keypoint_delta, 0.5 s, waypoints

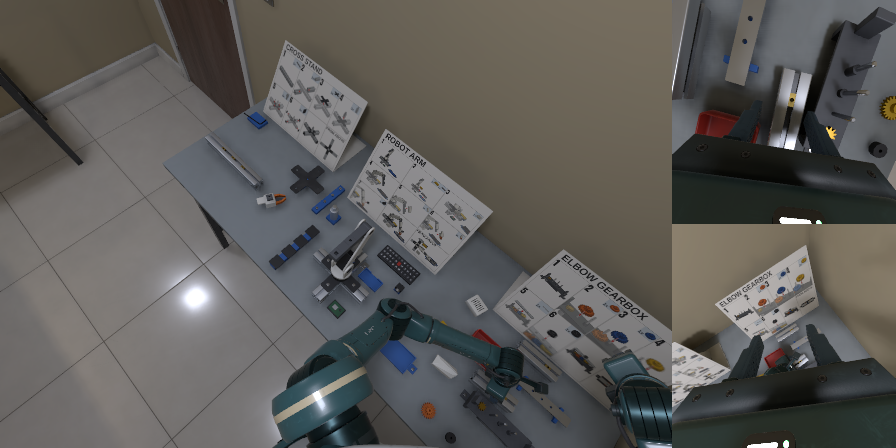R 571 674 50, 60 75 27, 40 0 -92, 60. L 527 1108 49, 28 93 -23, -65 0 -76, 60. Base. Camera 1158, 5 89 45, 100 -5 0

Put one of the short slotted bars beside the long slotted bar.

R500500500 L507526494500501499500500499 B500500500
